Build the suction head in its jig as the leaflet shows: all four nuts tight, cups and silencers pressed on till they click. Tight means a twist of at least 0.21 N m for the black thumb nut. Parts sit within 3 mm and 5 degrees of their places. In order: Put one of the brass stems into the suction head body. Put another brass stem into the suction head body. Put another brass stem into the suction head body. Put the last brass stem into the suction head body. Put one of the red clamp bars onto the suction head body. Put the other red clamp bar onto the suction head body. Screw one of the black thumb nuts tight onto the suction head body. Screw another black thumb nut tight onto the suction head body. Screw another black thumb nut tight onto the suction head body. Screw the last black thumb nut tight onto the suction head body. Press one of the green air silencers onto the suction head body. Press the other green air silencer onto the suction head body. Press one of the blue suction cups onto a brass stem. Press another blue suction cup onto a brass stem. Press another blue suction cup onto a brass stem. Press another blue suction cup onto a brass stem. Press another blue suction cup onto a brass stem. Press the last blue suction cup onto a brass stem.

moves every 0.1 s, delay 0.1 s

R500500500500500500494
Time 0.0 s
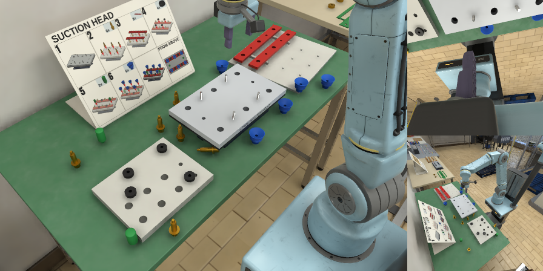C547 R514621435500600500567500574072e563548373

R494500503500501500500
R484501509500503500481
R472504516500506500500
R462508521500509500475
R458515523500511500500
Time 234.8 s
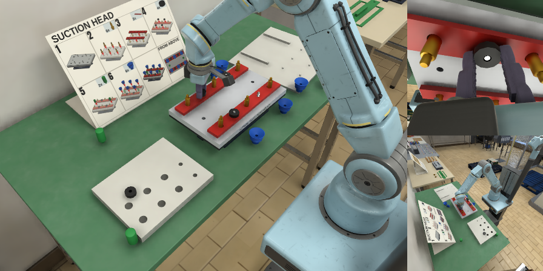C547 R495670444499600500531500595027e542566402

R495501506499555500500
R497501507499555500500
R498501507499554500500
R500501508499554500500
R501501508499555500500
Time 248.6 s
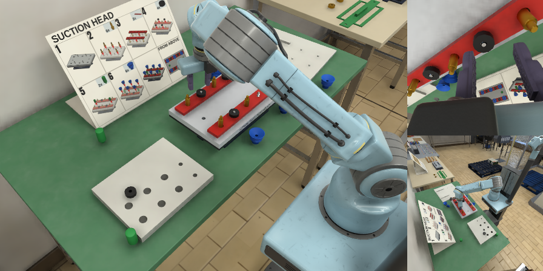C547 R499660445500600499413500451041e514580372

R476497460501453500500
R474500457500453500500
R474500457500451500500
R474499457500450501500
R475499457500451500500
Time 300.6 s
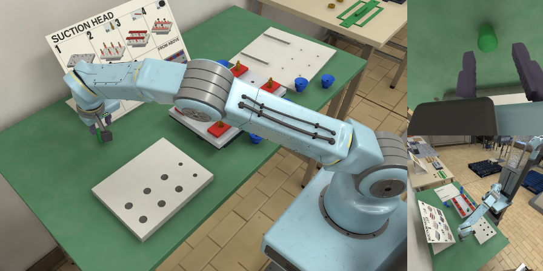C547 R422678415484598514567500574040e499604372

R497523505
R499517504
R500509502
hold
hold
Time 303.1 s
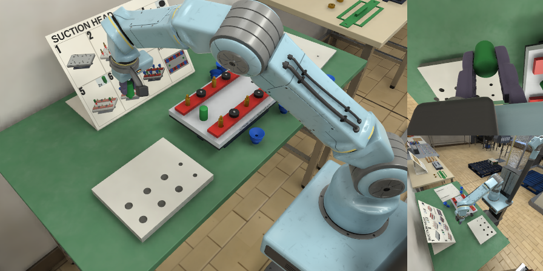C547 R448652429484598514567500574022e516578373

R552500522
R551500522e524480508
R550500522e524482508
R550500521e525483510
R551500521e525485511
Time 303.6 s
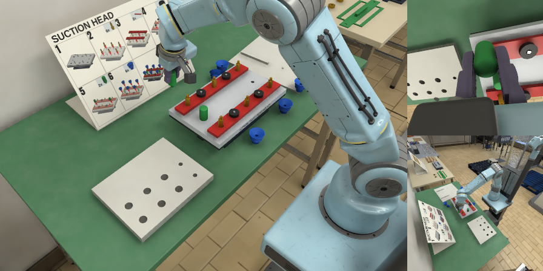C547 R477652441484598514567500574022e531565378

R551500521
R551500522
R551502522500500500500
R550506521
R549509521
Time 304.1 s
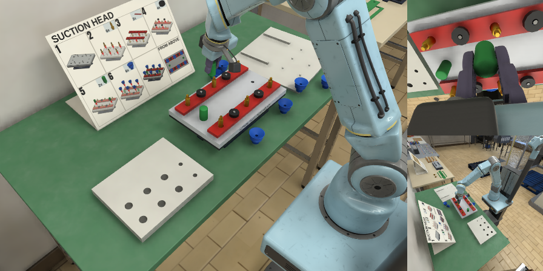C547 R504653453484598514567500574022e545558385

R549513521
R548514521
R547515520
R538516516
R525515511
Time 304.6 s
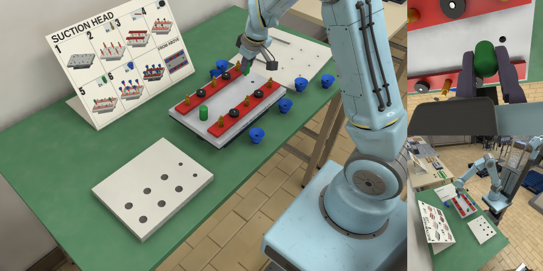C547 R528659463484598514567500574022e555557396

R512509505
hold
hold
hold
R500507501
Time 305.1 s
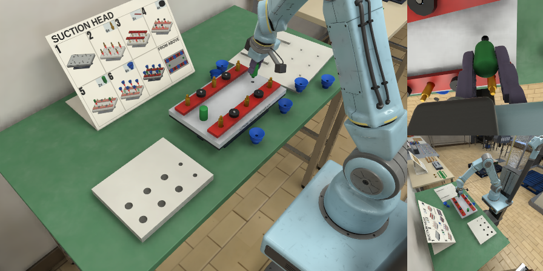C547 R535663466484598514567500574022e557558400

R500513502
R499513501
R500509500501500500500
R500509500
R500509500
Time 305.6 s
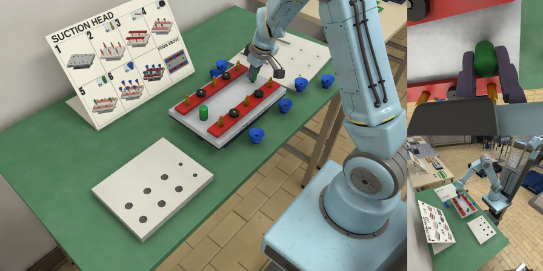C547 R535668466484598514567500574022e556560403

R500508500
R500507500e495504503
R500505500
hold
hold
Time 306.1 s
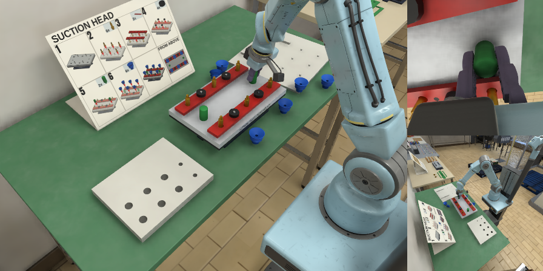C547 R535671466485598515567499574022e554561404

R499502500
R499499500
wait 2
R500499500500500500515
R500499500500500500511
hold
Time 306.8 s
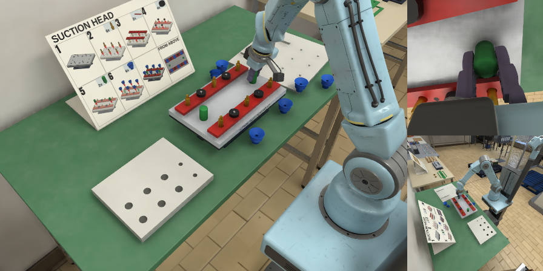C547 R535671466485598514567499574024e554561404

hold
R500500500500500500503
R499500500
R498499499
R498494498
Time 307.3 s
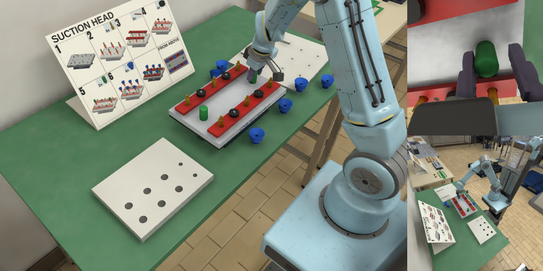C547 R535671466485598514568499574036e554561404

R500487499
R500481500
R500478501499501500505
R496477506497508500500
R490477515496515500509
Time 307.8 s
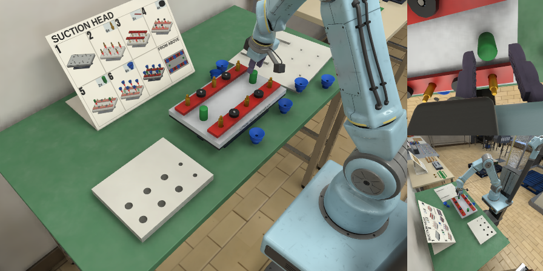C547 R534662466485598514569500572039e555558400

R482485528495518499500
R476493538495519499505
R473499543495519499500
R474500543495519499504
R474500542496518499500
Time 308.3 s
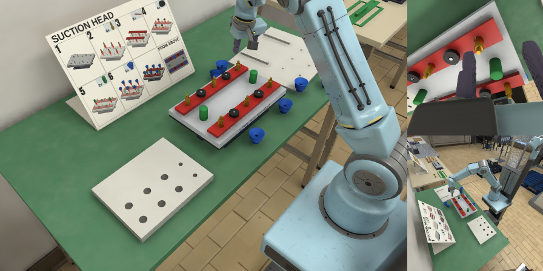C547 R524656482490599510588504547050e544567406

R474501541496518499505
R476504539497519499500
R479510535497519499500
R484520525497519499500
R490531516497519499500e488538519
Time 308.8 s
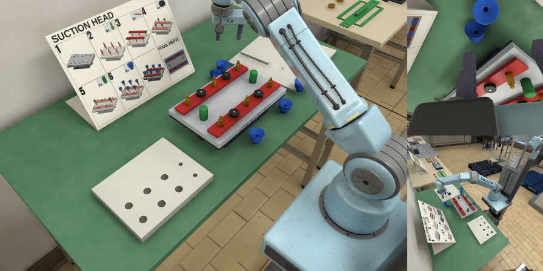C547 R511658503496600505599504513059e533589424

R495540507497518498500e487534512
R498545502497517498500e488530508
R500540501498513499500
R501529500500507499500
R501515500500503500500
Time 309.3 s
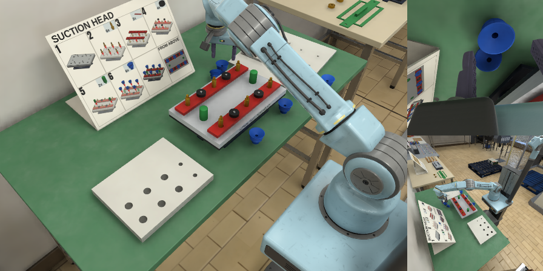C547 R508680508500600500598500480059e527607431

R500504500500501500500
R500500500
hold
R500501500
R500507500
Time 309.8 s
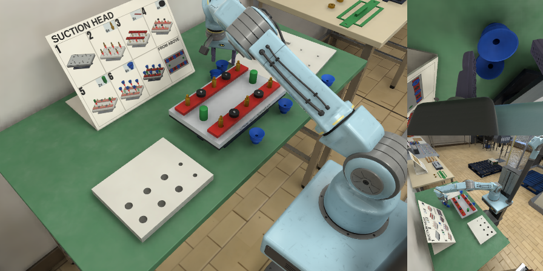C547 R508682507500600500598500478059e527609431

R500514499500500500495
R501515499
R502511500
R502506500
hold
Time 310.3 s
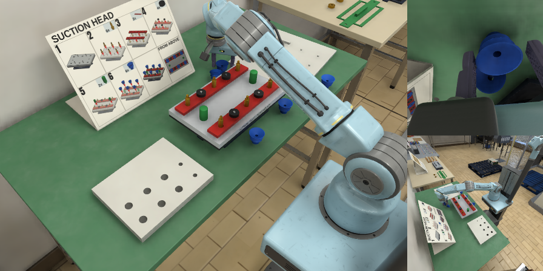C547 R509688507500600500598500478054e526611431

hold
R500500500500500500460
R500500500500500500460
R500500500500500500460
R500500500500500500460
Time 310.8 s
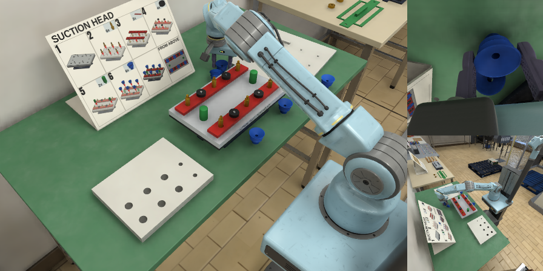C547 R509689507500600500598500478045e526612431

R500500500500500500490
R500500500500500500490
R500498500500500500490
R500489499
R500478497
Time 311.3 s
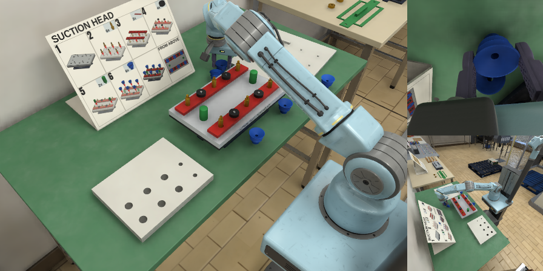C547 R509688507500600500598500478043e526611431

R498469487
R495465476
R493461468
R494461465
R494463463
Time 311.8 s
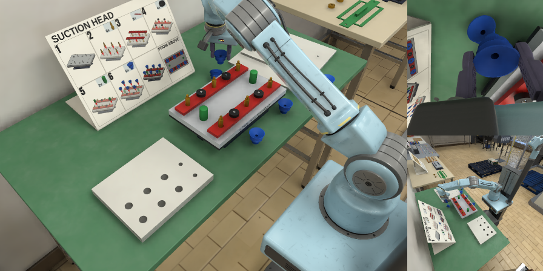C547 R507670496500600501598500478043e525597422

R493465461e497468463
R493471458e498471461
R492477454e500472459
R492483452e501475459
R491490452
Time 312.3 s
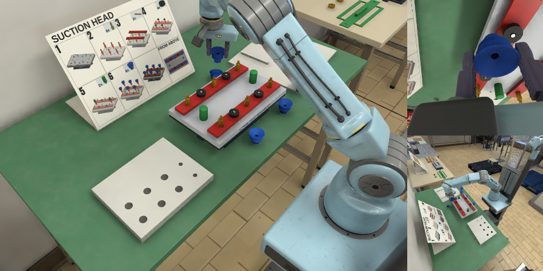C547 R503654473500600501598500478043e525579401

R493499463
R496505475
R498505488
hold
hold
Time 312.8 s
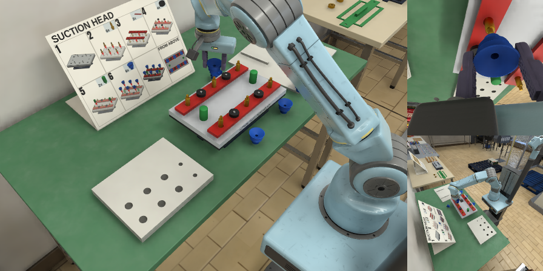C547 R501654459500600500598500478043e525572387

hold
R500505500
R500509501
R500510501
R501508500
R501507500
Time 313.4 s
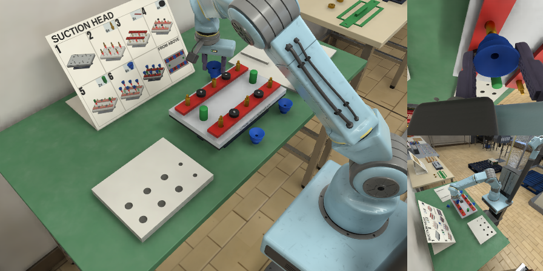C547 R501656459500600500598500478043e524573388

R500507500
R499508500
R500507500
R500505500
hold
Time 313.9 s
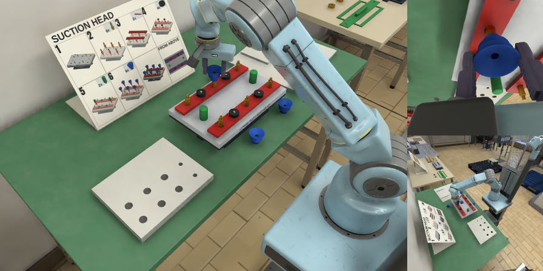C547 R501660459500600500598500478043e523574388

hold
R500502500
R500499500
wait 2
R499499500499500500515
R500499500499500500511
hold
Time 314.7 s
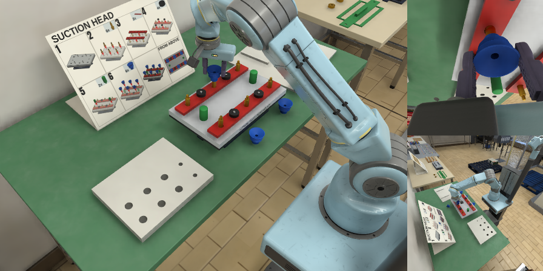C547 R501660459500600500598500478043e524574388

hold
R499500500500500500503
R498500500
R498495500
R499486500
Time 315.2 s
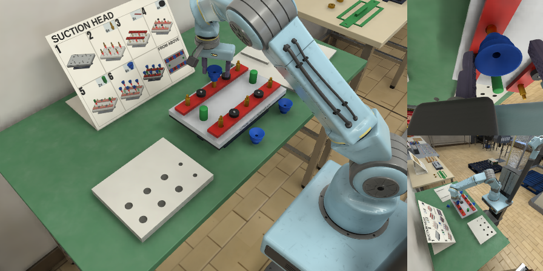C547 R500659459500600500598500478057e524574388

R501482503500489499500
R503484508500471498500
R506489518499459497500e512496518
R510494527499455497504e511502527
R511498533498455497500e512505532
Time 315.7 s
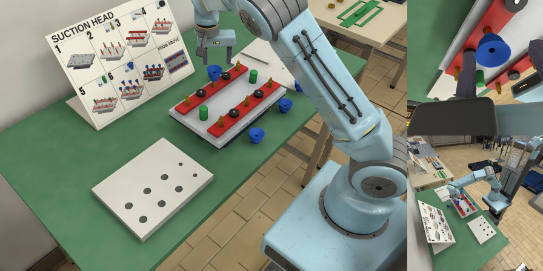C547 R501652462502600500600498506057e528572392

R512499533498455498500e512507532
R511499532497454498500
R511500531497455497500
R511500531497455497500
R510502530496454497500
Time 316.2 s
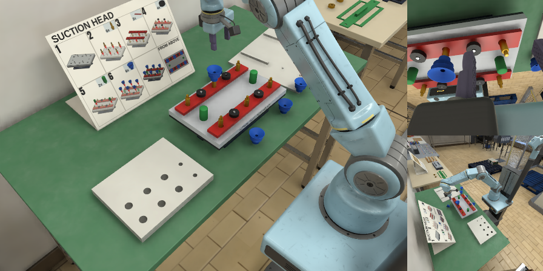C547 R507651481509600499553496585061e535576410

R509505527495454497500
R508509522494455497500
R507514517493454497500
R505520513493454498500
R503525508492455498500
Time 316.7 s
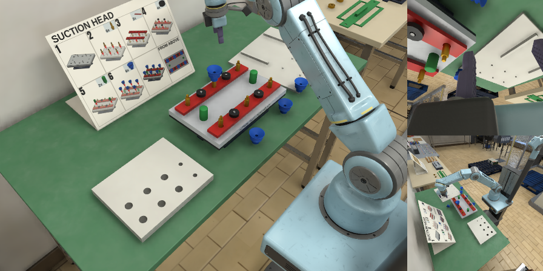C547 R512655494516599499469506595061e540583424

R502529504492455497500e500514511
R501532502492455497500e498514510
R500532500491454497500
R502530500492462498500
R502526500494476499500
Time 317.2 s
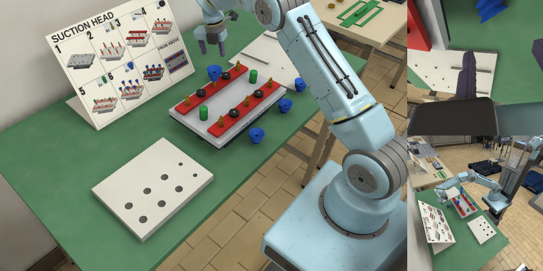C547 R513671496522598499409521537061e541591431

R503518500497488499500
R501508500
hold
hold
hold
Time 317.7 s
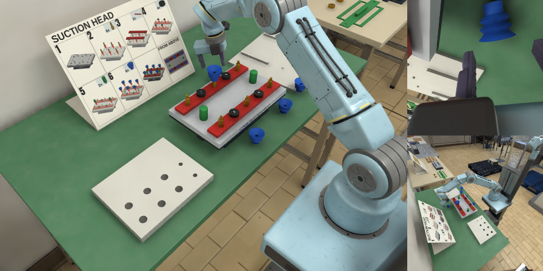C547 R514679496524597499404524513061e541594434

R501507500500499500500
R502514501
R503519501
R503518500500500500493
R502514500
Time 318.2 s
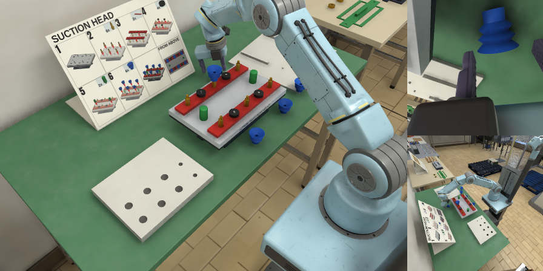C547 R515685496524597499404524512061e541596435

R501510500
R500506500
hold
hold
R500499500500500500460
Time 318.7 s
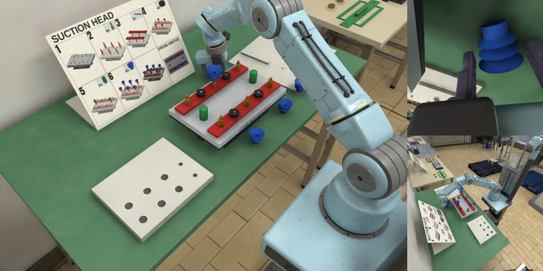C547 R515689496524597499404524512054e541599436

R500500500500500500460
R500500500500500500460
R500500500500500500460
R500500500500500500490
R500500500500500500490
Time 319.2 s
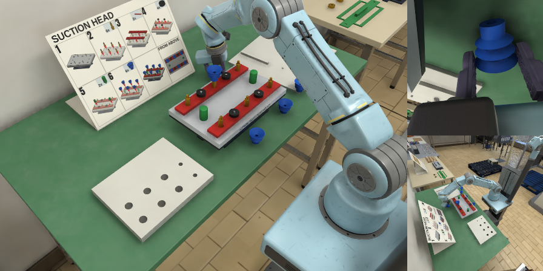C547 R515689496524597500404524512043e541599436

R500498500500500500490
R500488500
R500476500501501499500
R501463501505504496500
R502454501509508492500
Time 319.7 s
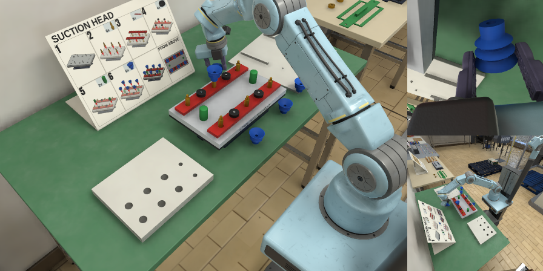C547 R515682496525597501404525514043e541596435

R502448501511510491500
R502447501512511491500
R501449499513511491500
R499453494513510491500
R495463485514510491500
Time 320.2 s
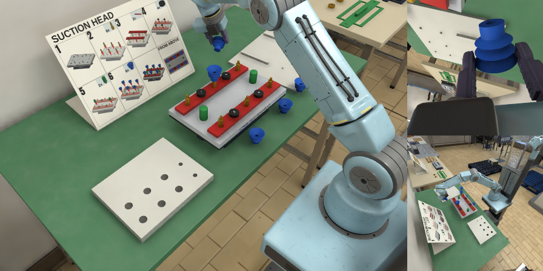C547 R516654496541590515414533538042e537586423

R491475475514510491500
R486487463514509492500e479487460
R482495455515509492500
R481498451516508493500
R481500452515508493500
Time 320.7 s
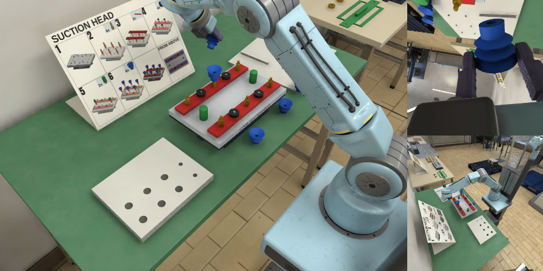C547 R509644479557576530427530561042e528578404

R481499451516508493500
R480500452516507494500
R481502452516507494500
R482505452516507494500
R481509452517506494500
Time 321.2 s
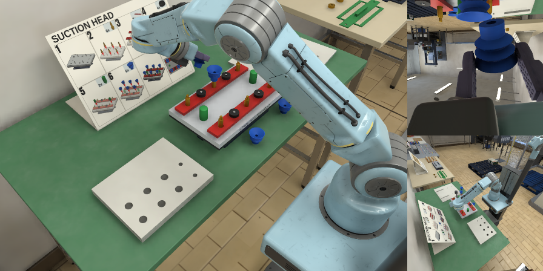C547 R499644452570558542440516578042e518578382

R482512455516505495500
R487514466513504496500
R491514477509503497500
R496509489
hold
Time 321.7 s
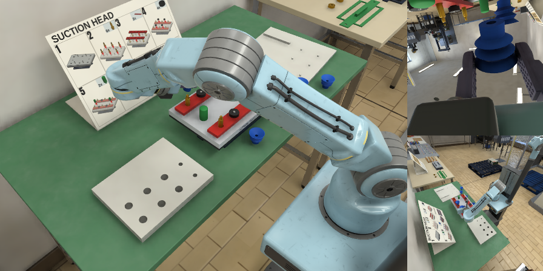C547 R492650433576542549446500584042e509586366

hold
R500500500
R499500500501500499500
R499499500503500495500
R498497499506500490500
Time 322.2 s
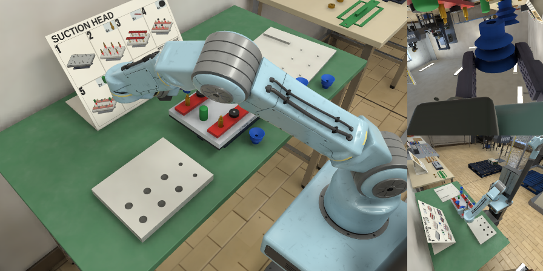C547 R492650433577541549446500584042e508587366

R498497499507500487500
R499498499507500488500
R499501500505500491500
R498503499503499494500
R499503500502500497500
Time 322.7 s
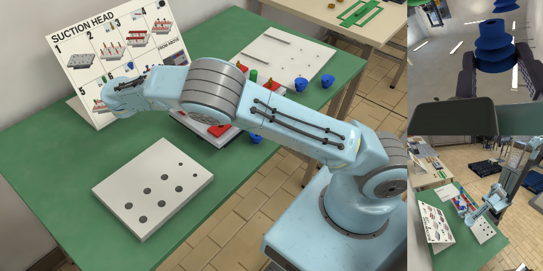C547 R491650433583520552446501584042e503596361

hold
hold
hold
R499505500500500499500
R499511499
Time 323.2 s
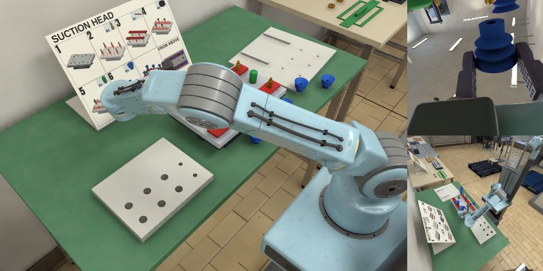C547 R491650433583517553446501584042e501598361

R499512499499500499500
R500509500
R500508501
R500511501
R500511500
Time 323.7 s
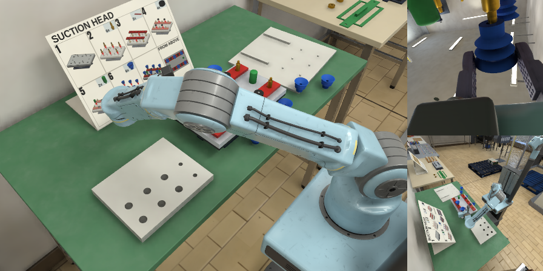C547 R491655433583516553446500584042e500601361

R500503499
hold
hold
R500501499
R500500499
R500499499
R500499499500500500500
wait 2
R500499499500500500515
